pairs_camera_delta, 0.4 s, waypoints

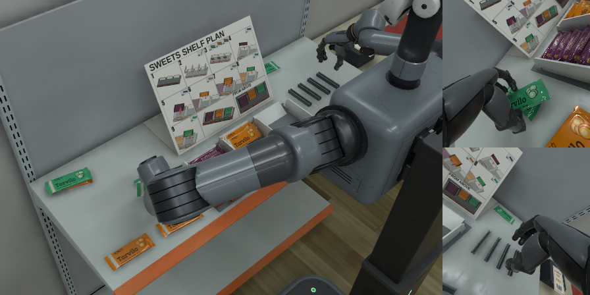R 360 -284 1714, -3 68 73, -66 -56 50, 42, tips 17 17 124, 26 76 125, 6 76 125, -13 40 67. L -178 116 1462, -2 68 73, 29 70 -65, 24, tips 16 -19 108, 26 -74 109, 6 -45 64, -14 -43 57. Base. Camera 1194, 3 -69 -73

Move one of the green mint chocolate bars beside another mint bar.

R: position x=+1 y=+0 z=+0 rotation rx=-0.1 ry=+0.0 rz=+0.0 grip=+1 thumb thumb_x=+0 thumb_y=+0 thumb_z=+0 index index_x=+1 index_y=+0 index_z=+0 middle middle_x=+0 middle_y=+0 middle_z=+0 ring ring_x=+0 ring_y=+0 ring_z=-1 | L: position x=-42 y=-72 z=+64 rotation rx=-0.6 ry=+18.5 rz=+20.6 grip=-15 thumb thumb_x=+1 thumb_y=-9 thumb_z=-2 index index_x=-1 index_y=+8 index_z=-3 middle middle_x=+0 middle_y=+0 middle_z=+0 ring ring_x=+0 ring_y=+0 ring_z=+0 | base forward=+0 left=+0 turn_left=+0.0
